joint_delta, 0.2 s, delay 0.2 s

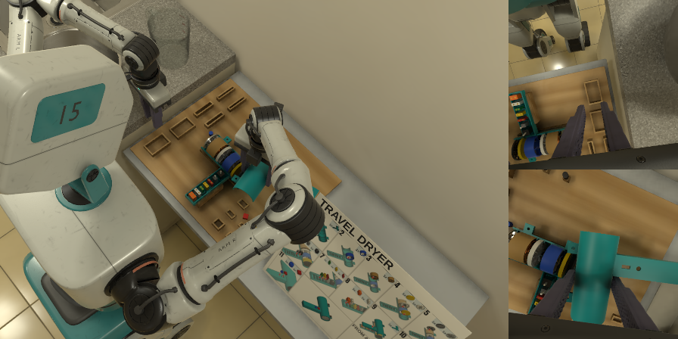R joints 121 13 -127 92 -58 64 44, 467 -70 98, 0 -1 -100, 29 -96 1, 65. L joints 118 55 -103 129 108 -88 72, 334 205 157, 0 0 -100, 1 100 0, 28. Torso joints 362. Base. Camera 7 -468 1279, 35 31 -89, 76 -64 7

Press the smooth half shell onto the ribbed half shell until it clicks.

R510473486489528487666490 B500500500
